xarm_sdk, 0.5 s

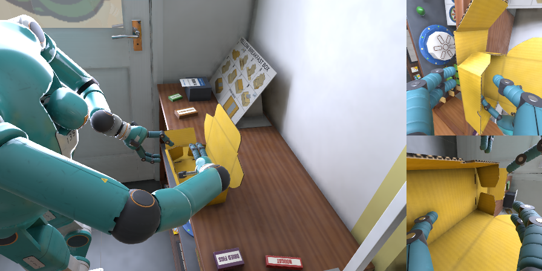R 510 -13 834, 1 82 -58, -7 57 82, 124, tips 0 -71 145, 12 71 147, -12 70 147. L 405 91 827, 81 -5 -58, 58 -3 81, 61, tips 0 40 146, 12 -38 147, -12 -38 146. Base. Camera 302 -723 1533, 23 76 -61, 97 -23 8
right.set_servo_cartesian([509.8, -12.6, 834.2, 125.2, 3.8, -177.9])
right.set_gripper_position(836)
right.move_thumb(0.0, -70.7, 144.8)
right.move_index(11.5, 70.5, 146.6)
right.move_middle(-11.5, 70.4, 146.8)
left.set_servo_cartesian([404.9, 91.2, 826.7, 125.8, 0.0, 86.7])
left.set_gripper_position(413)
left.move_thumb(0.0, 40.2, 146.1)
left.move_index(11.5, -38.2, 146.8)
left.move_middle(-11.5, -38.1, 146.2)
base.move(0.0, 0.0, 0.0)

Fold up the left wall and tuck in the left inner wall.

right.set_servo_cartesian([506.9, -15.3, 821.6, 124.8, 3.3, -177.8])
right.set_gripper_position(849)
right.move_thumb(0.0, -92.7, 135.8)
right.move_index(11.5, 70.8, 146.5)
right.move_middle(-11.5, 69.7, 147.0)
left.set_servo_cartesian([418.7, 133.7, 868.8, 140.9, 11.9, 84.2])
left.move_thumb(0.0, 39.9, 146.1)
left.move_index(11.5, -38.0, 146.1)
left.move_middle(-11.5, -38.5, 146.2)
base.move(-0.1, 0.0, 0.0)
